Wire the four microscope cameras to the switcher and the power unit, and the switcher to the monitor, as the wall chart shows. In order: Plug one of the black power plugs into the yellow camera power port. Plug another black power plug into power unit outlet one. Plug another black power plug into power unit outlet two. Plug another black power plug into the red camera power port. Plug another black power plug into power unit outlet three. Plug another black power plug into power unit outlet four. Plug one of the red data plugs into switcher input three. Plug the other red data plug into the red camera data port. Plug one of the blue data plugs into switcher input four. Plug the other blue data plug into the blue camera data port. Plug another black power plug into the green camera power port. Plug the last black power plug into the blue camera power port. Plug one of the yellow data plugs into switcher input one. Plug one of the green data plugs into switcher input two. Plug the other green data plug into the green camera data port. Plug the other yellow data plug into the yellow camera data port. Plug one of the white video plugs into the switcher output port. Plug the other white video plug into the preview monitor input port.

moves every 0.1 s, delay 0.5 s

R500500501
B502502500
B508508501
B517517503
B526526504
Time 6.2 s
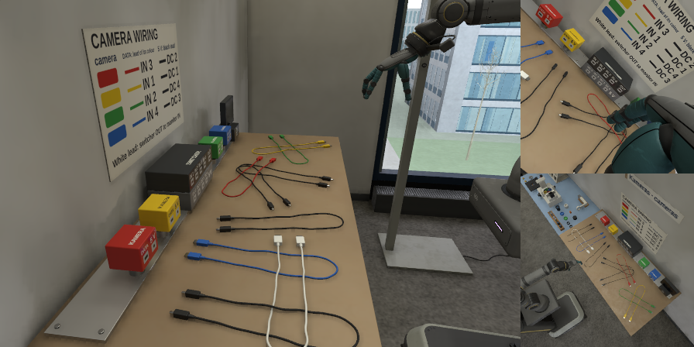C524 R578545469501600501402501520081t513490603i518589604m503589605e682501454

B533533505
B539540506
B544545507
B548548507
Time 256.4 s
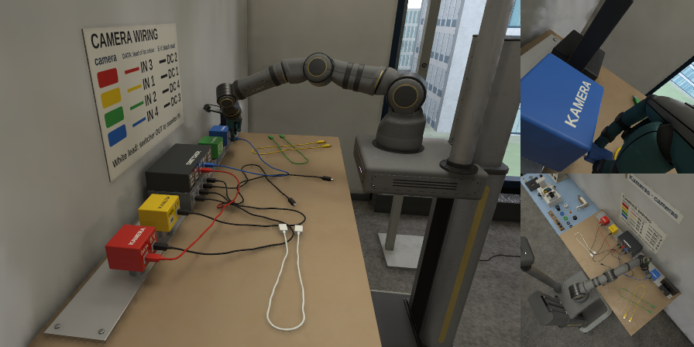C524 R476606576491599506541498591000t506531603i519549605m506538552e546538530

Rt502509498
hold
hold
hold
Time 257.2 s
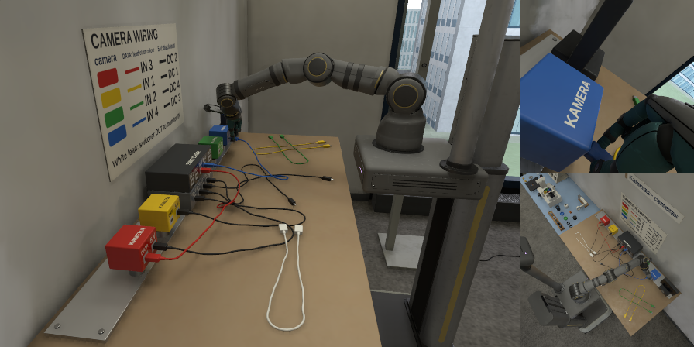C524 R476606576491599506541498591004t508528604i514551605m506538552e546538530

R501499501499491499500
R501500501499490499500
R501500501499490498500
R501500501499489498500
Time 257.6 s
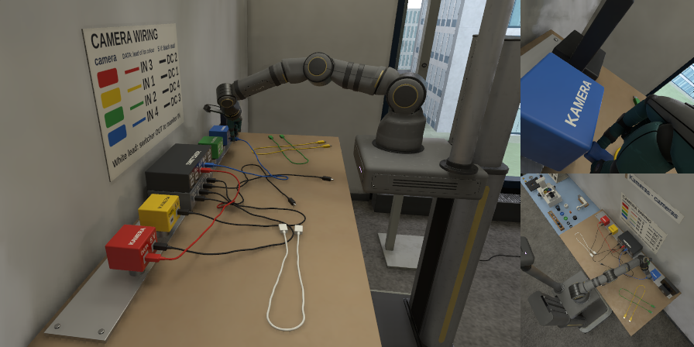C524 R476606576492599506539498592003t508529604i514551605m506538552e546538531

R501500501499490499500
R501500501499491499500
R501500501499493499500
hold
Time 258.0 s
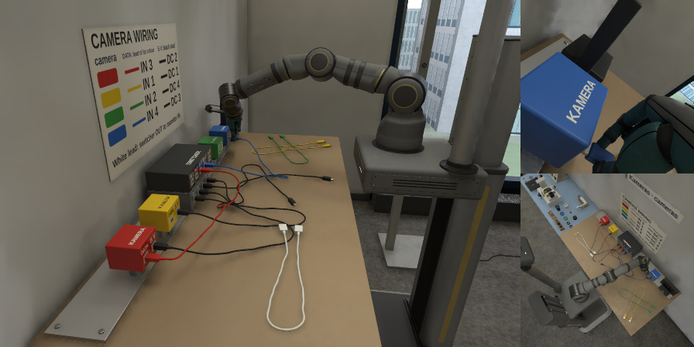C524 R476607576493600504529499596003t506529603i514551605m506538552e548534532

hold
R500500500500499500500
hold
hold
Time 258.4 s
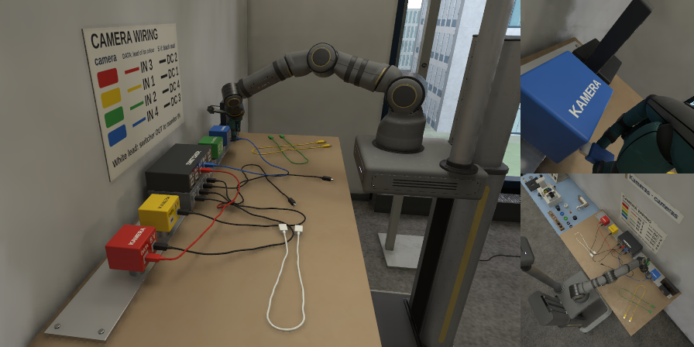C524 R476607576494600502519499598003t506529603i514551605m506538552e549531533

hold
hold
hold
hold
hold
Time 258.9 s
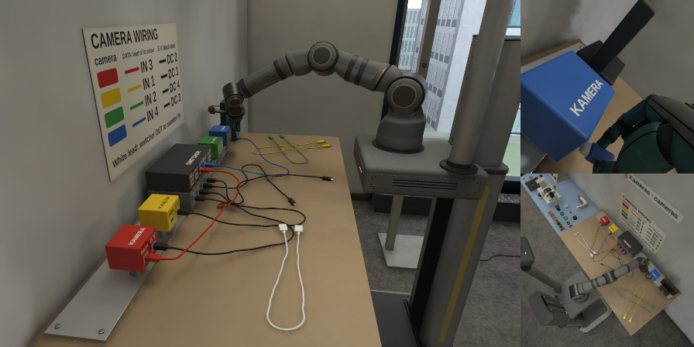C524 R476607576494600502517499599003t506529603i514551605m506538552e549531534

hold
hold
hold
hold
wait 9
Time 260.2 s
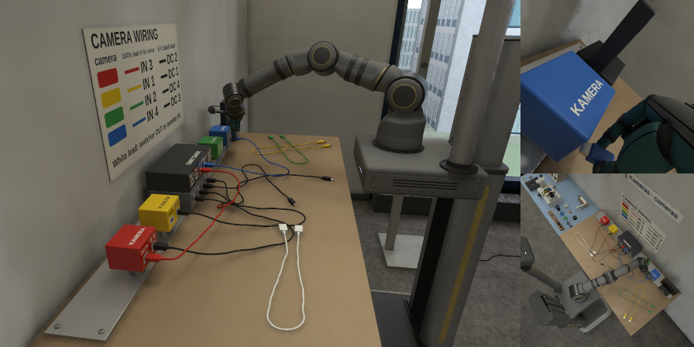C524 R476607576494600502517499599003t506529603i514551605m506538552e549531534

hold
hold
hold
hold
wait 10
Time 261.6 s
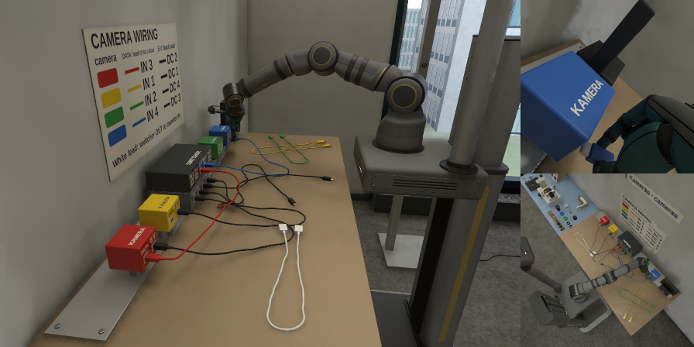C524 R476607576494600502517499599003t506529603i514551605m506538552e549531534

hold
hold
hold
hold
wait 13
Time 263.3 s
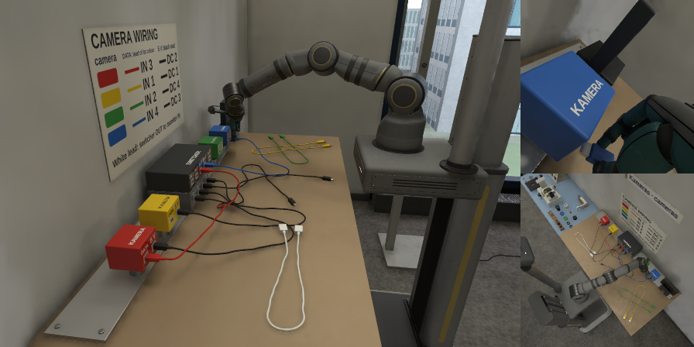C524 R476607576494600502517499599003t506529603i514551605m506538552e549531534

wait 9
R500499500499504500500
R500499500499509500500
R500500500498513501500
R500500500498514501500
R500500500498511501500
R500500500499508501500
R499500501499505500500
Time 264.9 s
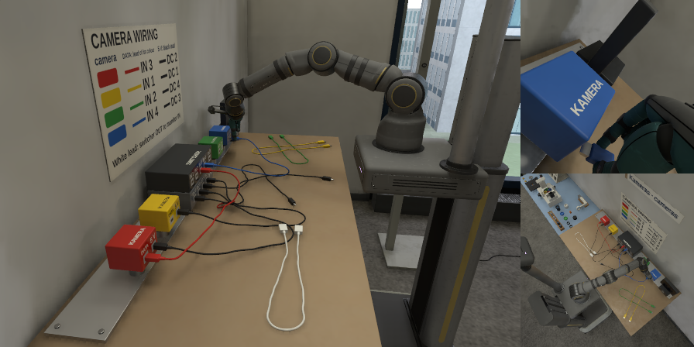C524 R476607576494600501519500598003t506529603i514551605m506538552e549532533

R498499501
R496499501
R496499501
R496499501
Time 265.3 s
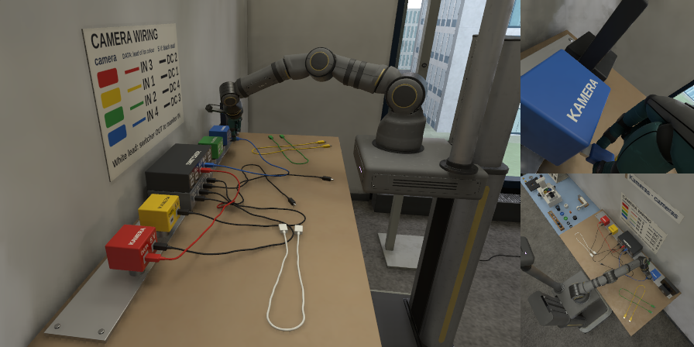C524 R476607576493600500532502595003t506529603i514551605m506538552e547536533

R496500501
hold
R497500501
R498500500t504511497i501491497
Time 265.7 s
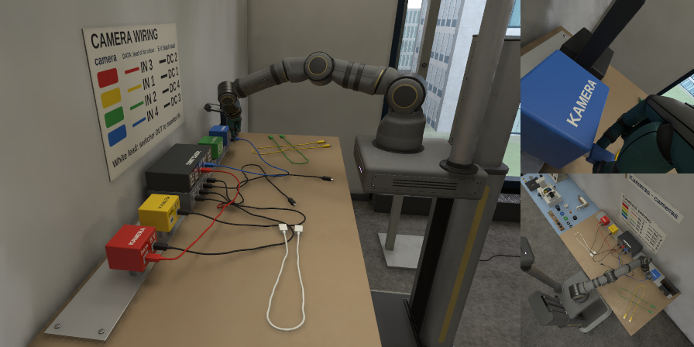C524 R476607576493600500535503594003t506529603i514551605m506538552e546539532

Rt505513496i501488496
Rt506515495i502486495
Rt506516494i502483493
Rt506518493i502481492
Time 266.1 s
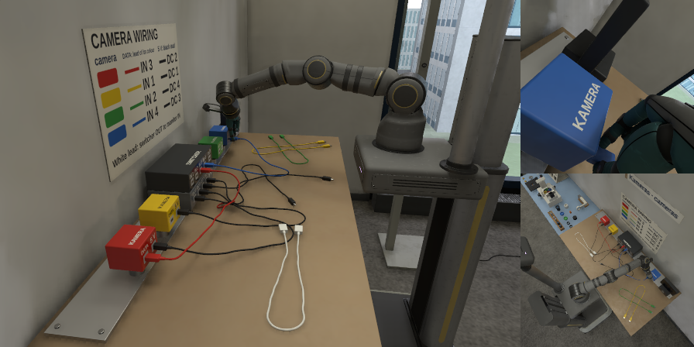C524 R475607576493600500535503594003t505529603i514551605m506538552e546541531

Rt507520492i503479491
Rt507517494i504481493
Rt507519493i504479491
Rt507520492
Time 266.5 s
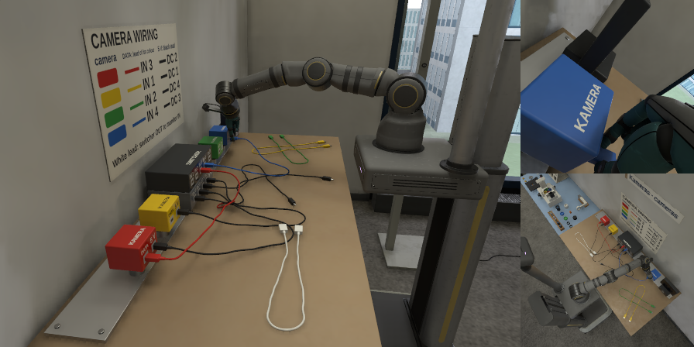C524 R474607576493600500535502594002t505530603i514552605m506538552e545542531

R498500499t507517493
R498500499500501501500t509511497i500487495
R499500500501501505500t509504500i499493498
R500500499502501510500t510506499i499492497
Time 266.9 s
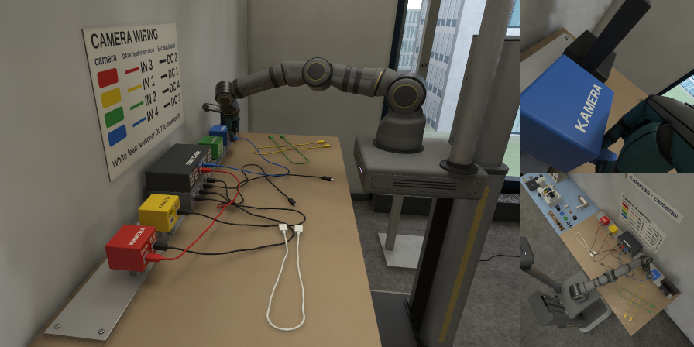C524 R474607576493600500535502594001t504531603i513551605m506538552e545542531

R500499500502501513500t511509498i500489495
R501500500502501515500t511512496i502485494
R501500500502500516500t509515495i502483493
R502500499502500516500t507516494i502482493
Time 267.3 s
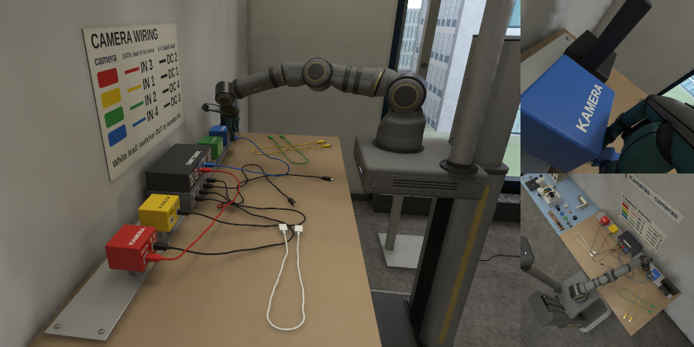C524 R474607576493600500535503594000t501533602i516550605m506538552e545542531

R502500499502500516500t507518493i502481491
R502500499502500516500
R502500499502500516500i503481491
R501500498502500515500t508517493i499481491
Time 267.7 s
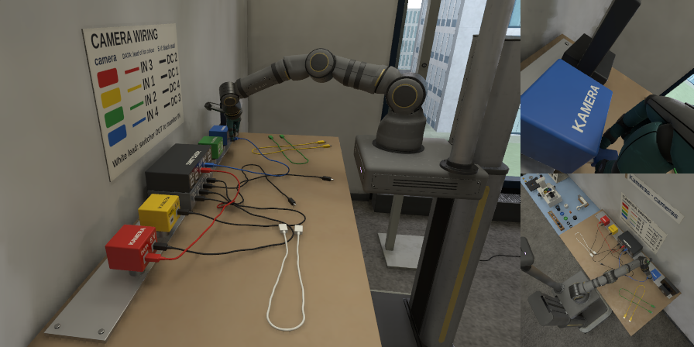C524 R474607576480598502536505593000t505533602i515550604m506538552e549532533

R501500498501500511500
R501500499t511513495i500484493
R500500500500500503500t513515494i501483492
Rt514510498i500491497
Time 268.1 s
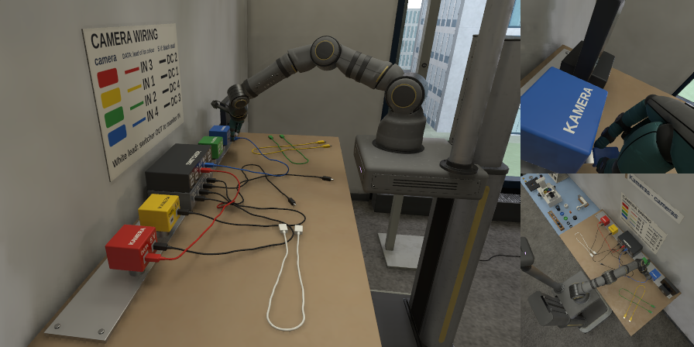C524 R474607576464593505535508593000t504536601i519548604m506538552e552525534

Rt514506500i501495499
hold
Rt513510498i500492497
R499499501t512514496i501489495
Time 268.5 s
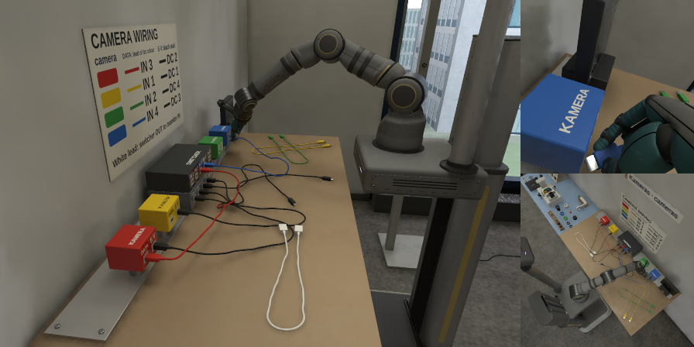C524 R474607576454589506533511594000t500535601i515546604m506538552e553522533

Rt513516494i502487494
Rt513518493i502486493
Rt513520492i502485493
Rt513520492i502484493
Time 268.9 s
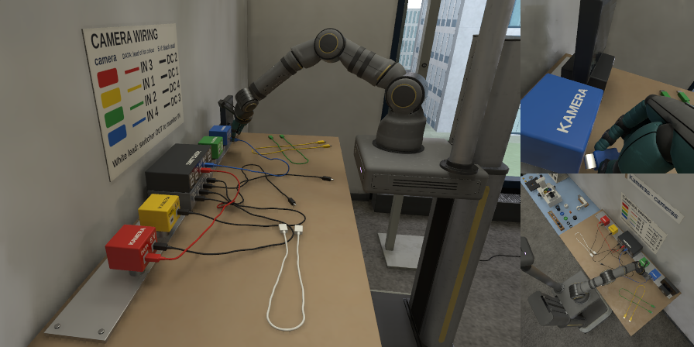C524 R474607576454588506533511594000t503532602i514548605m506538552e554521533

Rt513521492i503482492
Rt513520492
Rt511515494
Rt511509498i496490496
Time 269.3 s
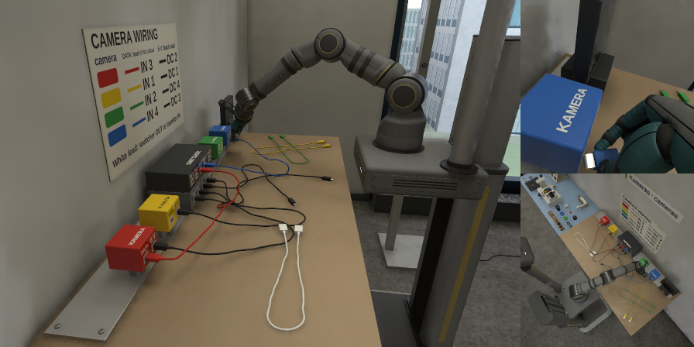C524 R474607576454588506533511594000t503532602i514547604m506538552e554521533

R500500500t511505500i496494498
Ri498493497
Rt512508499
Rt511512497i501489496
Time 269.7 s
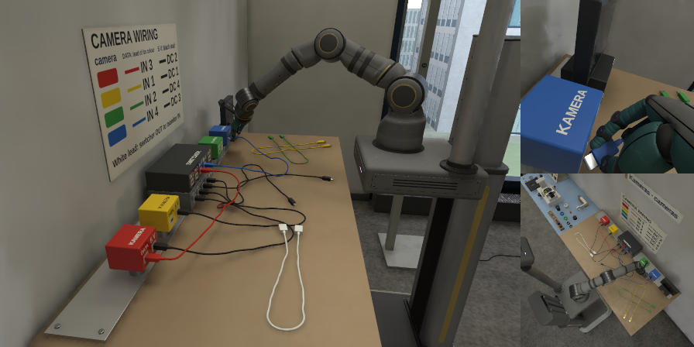C524 R474607576454588506533511594000t502537601i519546604m506538552e554521533

Rt510515495i501487495
Rt510518494i502485494
Rt510520493i503482492
Rt510522491i502480490
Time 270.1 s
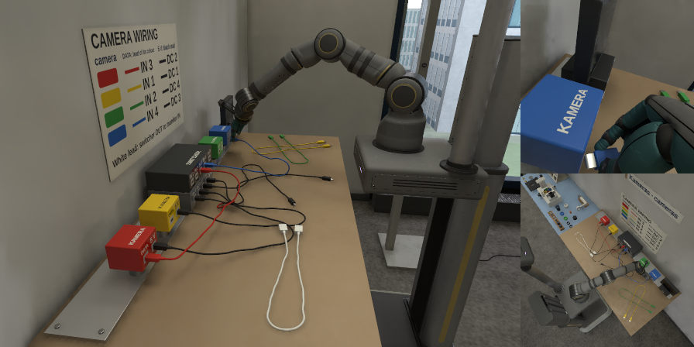C524 R474607576454588506533511594000t502533603i514548605m506538552e554521533

Ri502479489
Rt511516494i502484492
Rt512509498i500492497
Rt515506500i499496498
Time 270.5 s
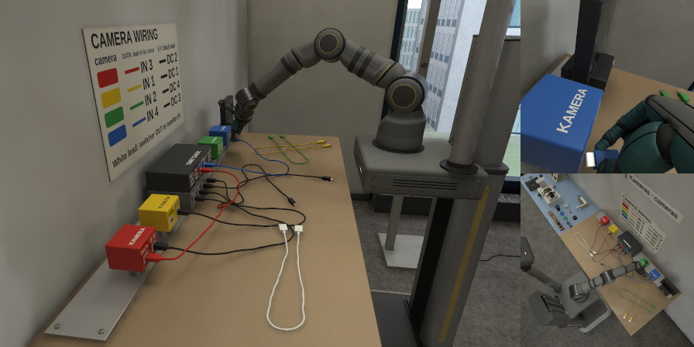C524 R474607576454588506533511594000t503533603i516548605m506538552e554521533

hold
Rt515507500
Rt512510498
Rt511513497i502489496
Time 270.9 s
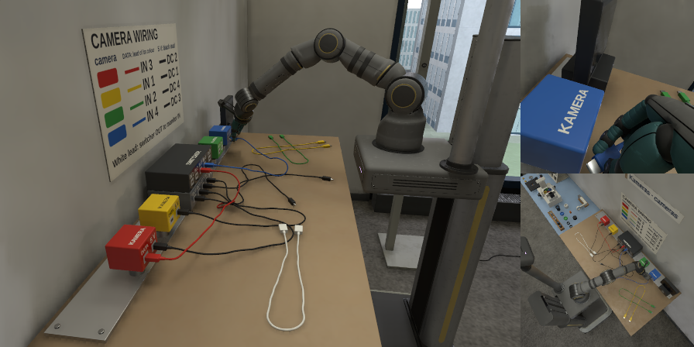C524 R474607576454588506533511594000t498537600i516543603m506538552e553521533

Rt509516495i502487495
Rt509518494i502485494
Rt509519493i502483493
Rt509521492i503481491
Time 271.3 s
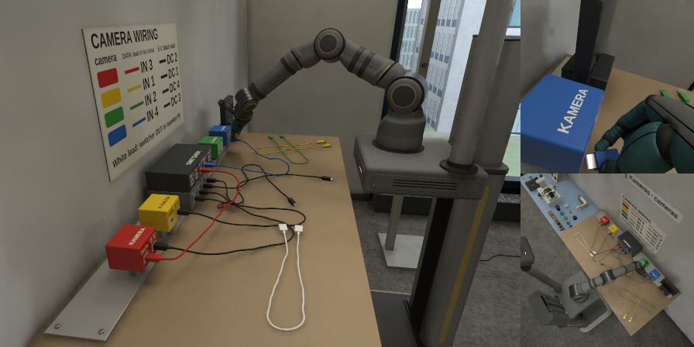C524 R474607576454588506533511594000t502531603i514548604m506538552e554521533

Rt510522491i504479490
Rt510523491
Rt511516495i501488495
Rt516507500i500496498
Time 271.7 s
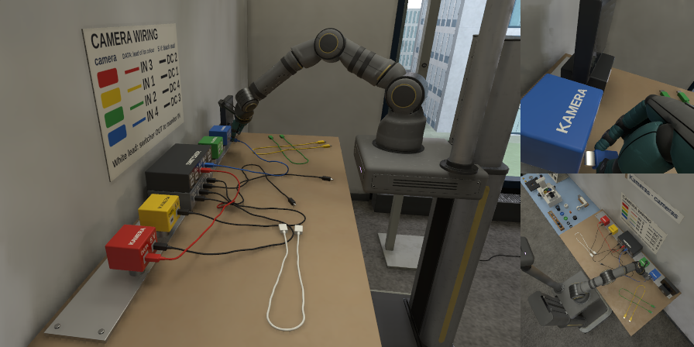C524 R474607576454588506533511594000t502532603i514548605m506538552e554521533

Ri500499500
Rt518505501
hold
hold
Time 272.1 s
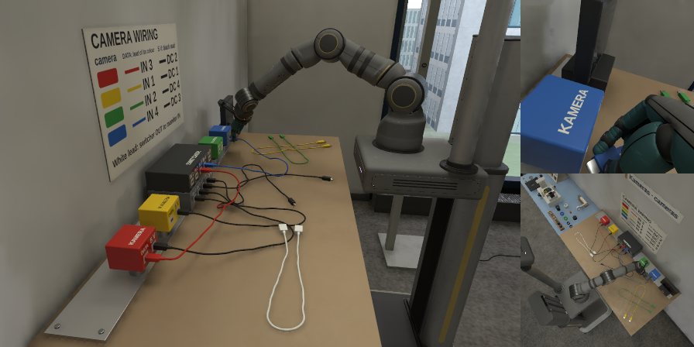C524 R474607576454588506533511594000t496538600i516540602m506538552e553521533

Ri500491496
Rt511512497i500488495
Rt511515496i501486494
Rt511519494i503483493
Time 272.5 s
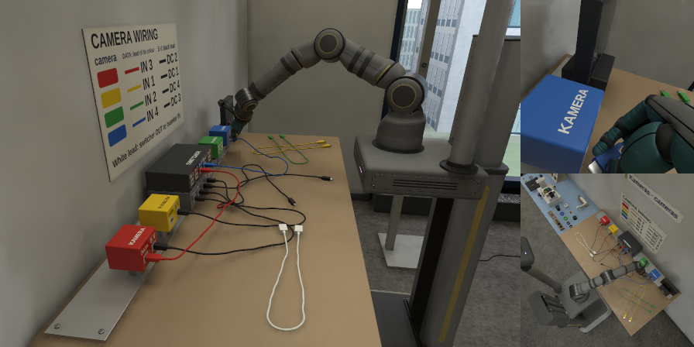C524 R474607576454588506533511594000t499534602i515545605m506538552e553521533

Rt511521493i504481492
R500500500t511523492i504479490
R502500499t511521492i503480490
R506502498t511515496i502488494
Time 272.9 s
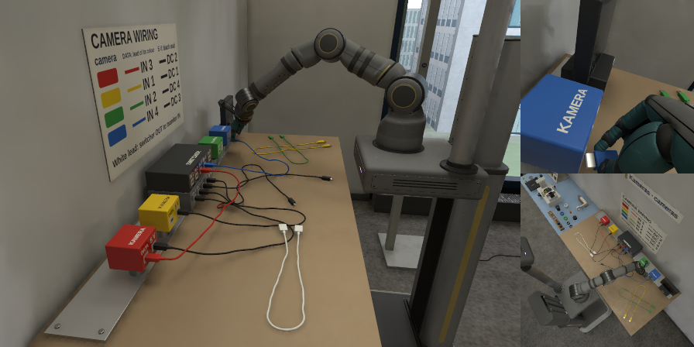C524 R474607576454588506533511594000t502531603i513547605m506538552e554521533

R510503496t513508500i500497499
R512506494t517506501e502492494
R511511493t517506501
R508515492
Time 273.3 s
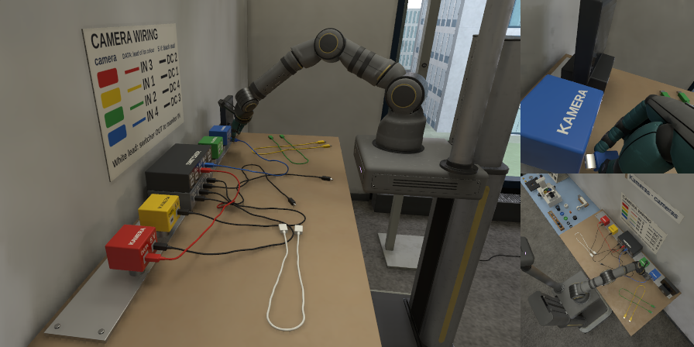C524 R474607576453588506533511594000t499533602i514545605m506538552e554521533

R506518492t509509498i501491497m500500501
R504519492t504510497
R504518492
R503517493
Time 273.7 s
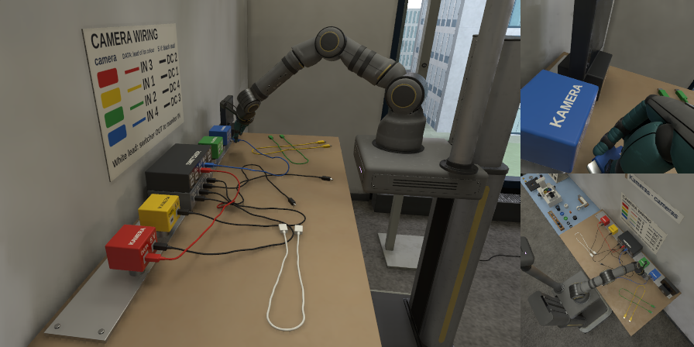C524 R477608575453588506533511594000t500532603i514546605m506538552e554519532

R502513495
R502511496
R502510498
R503510499
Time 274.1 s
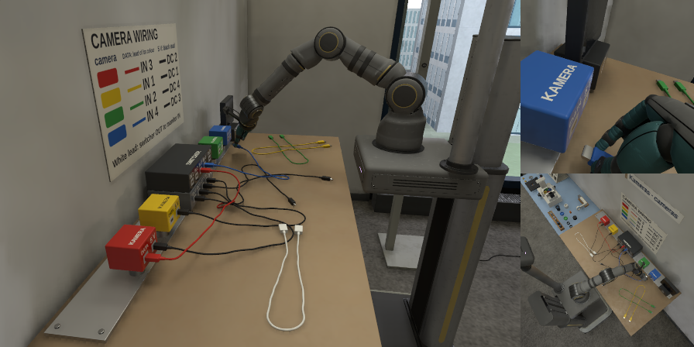C524 R479613572453588506533511594001t506530605i514549606m506538553e553521531

R502509500
R501507500
R500505500
hold
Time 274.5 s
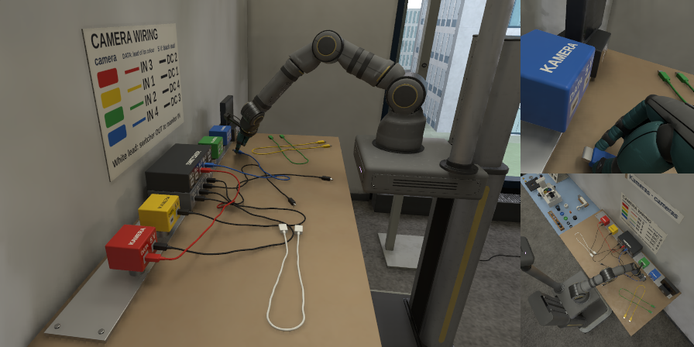C524 R479618570454588506533511594001t506530604i514549606m506538553e551523530

hold
Rt503512497i501488496
Rt503514496i502486495
Rt502515495i502484493
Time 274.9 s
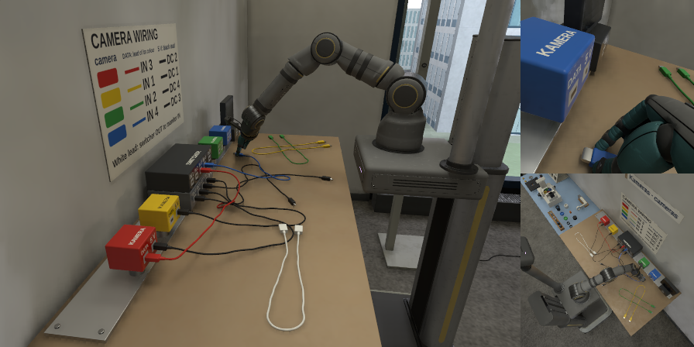C524 R480620570454588506533511594001t506530604i514549606m506538553e551524530

Rt501512496i502487495
R501502500t501504499i501496499
Rt501500500i500501500
Rt501499500i500502500
Rt500498500i499502500
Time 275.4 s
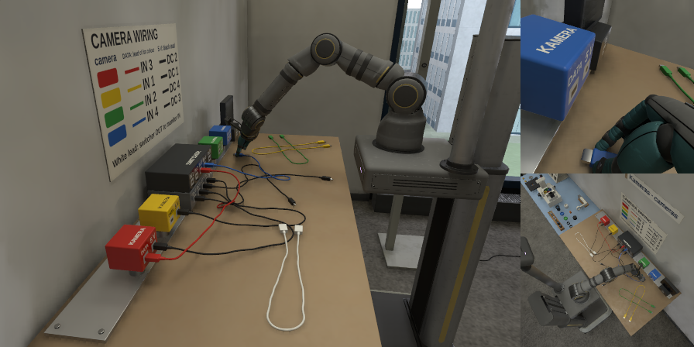C524 R480620570453588506533511594000t506530604i514549606m506538553e551524530

Rt500497500i500502500
Rt501493500i500504500m500500501
Rt504487500i500510499m500501503
Rt506486500i499512499m500500504
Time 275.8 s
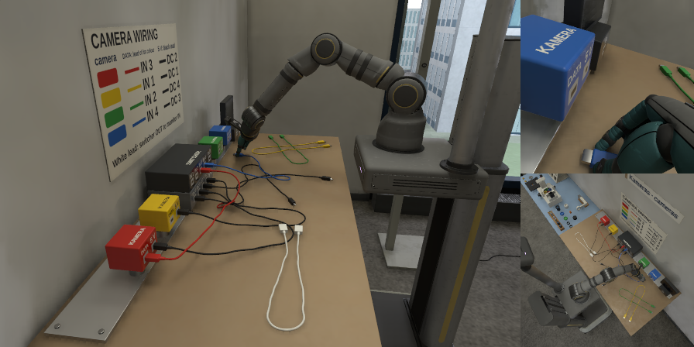C524 R480620570453588506533511594002t505529604i513550606m506538553e551524530

Rt505492500i499512499m500497505
Rt503499500i499510499m500499506
Rt501502500
R501501500501501501500i499505500m500501503
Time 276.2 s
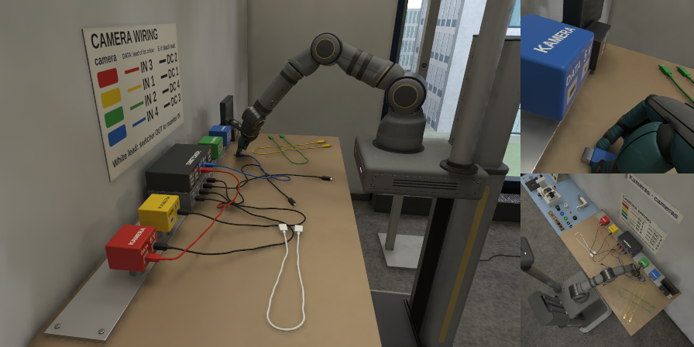C524 R480621570453588506533511594005t506528604i513552606m506538553e551524530

Ri499503501
R503501498503502502500t500501500i499501501
R504502498505503503500i499500501
R506503497506504504500i499499501
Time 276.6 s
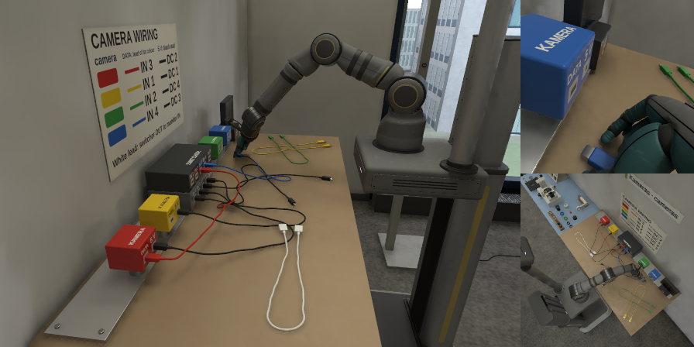C524 R480621570453588506533511594021t512516604i513563604m506536560e551524530

R506503496507504504500
R506503496506504504500i499499501
R505504496506504503500i499498501
R504504497504503503500
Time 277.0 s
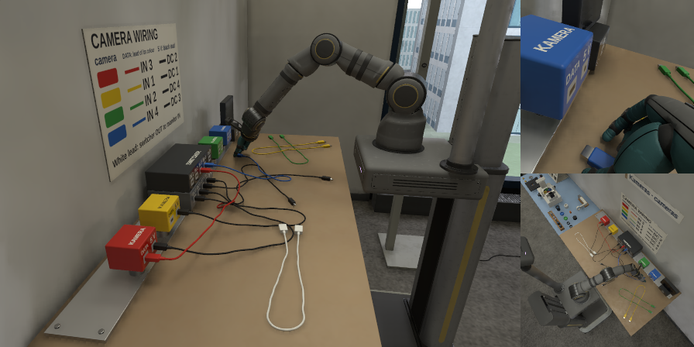C524 R480621570453588508534510593021t512518604i513565604m506537562e550524530

R504504498503503502500
Ri499498499
hold
hold
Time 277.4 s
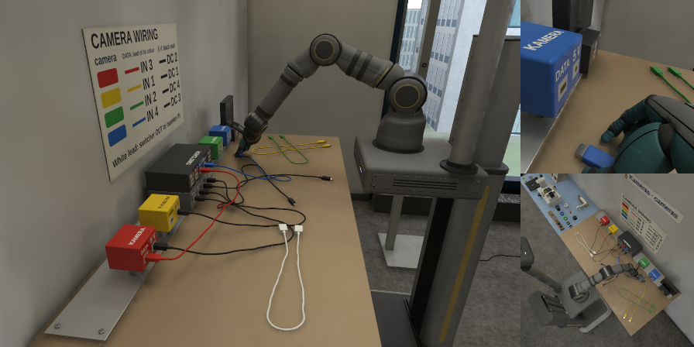C524 R482621569449584517538504592019t512518604i513563606m506537562e549524526

hold
Rt500502500i500497500
Rt499505500i500495500
hold
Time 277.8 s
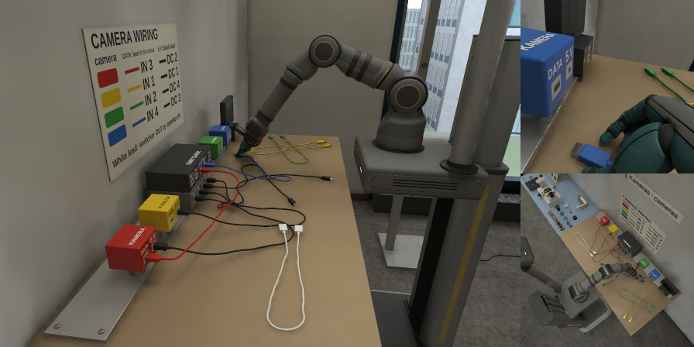C524 R483621569448582522540501592018t513518604i513561606m506537562e548525524

Rt499505500i500494500
Rt499505500i500494500
Ri500494500
Rt499504500i500493500
Rt499505500i500492499
Rt499505500i500491499
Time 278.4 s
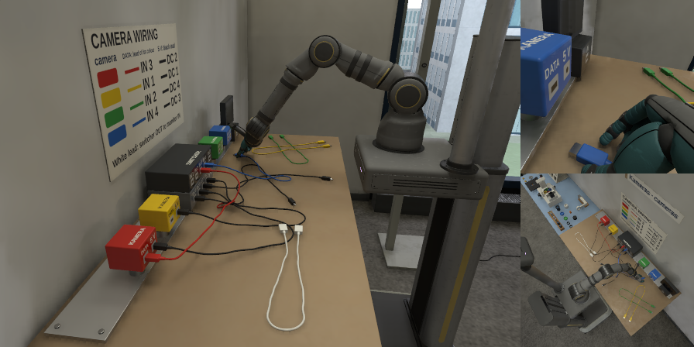C524 R483621569448582522541501591014t514522605i513559606m506537562e548525524

Rt499503500i500494499
Rt500508497i501489496
Rt501517493i503480492m500500497
Rt502525489i505474488
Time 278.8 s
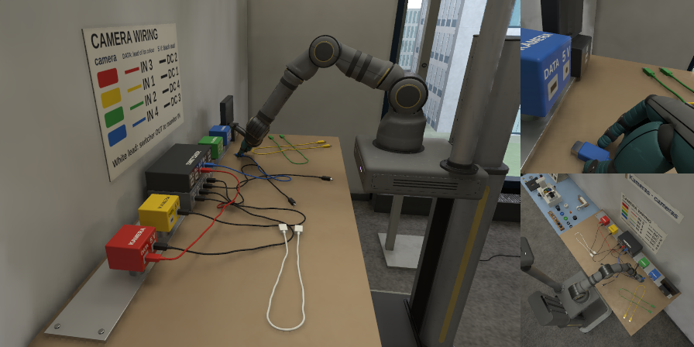C524 R483621569448582522541501591008t513525605i513555606m506537562e548525524

Ri505476489
R500500500500498500500i505475489m500500497
R500496500500497500500
R500490501500494500500
